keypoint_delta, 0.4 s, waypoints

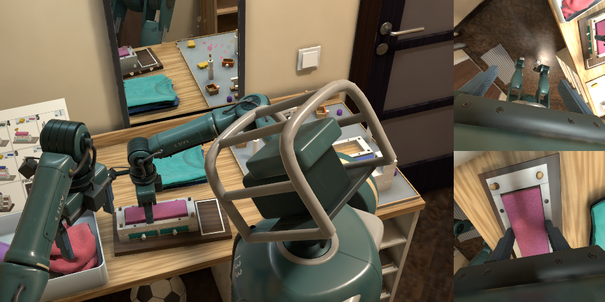R -228 1123 1059, 0 100 0, -20 0 98, 55. L -260 771 683, 0 100 0, 45 0 89, 110. Base. Camera 1205, -1 65 76, 100 1 0

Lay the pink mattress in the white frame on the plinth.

R500500500503500485497500515 L500500500 B500500500
